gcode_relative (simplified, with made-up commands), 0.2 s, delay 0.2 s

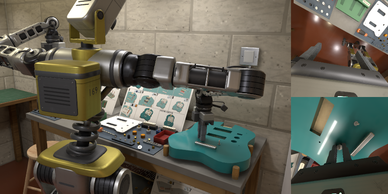R 326 -365 65, 0 0 -100, -85 -52 0, 17. L 305 371 322, 0 0 -100, 0 -100 0, 110. Base. Camera -687 -487 503, 90 34 -26, 36 -93 1

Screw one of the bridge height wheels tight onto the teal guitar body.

T1 G91 G1 X0.0 Y0.0 Z0.0 A0.0 B0.0 C-23.3 S0.0
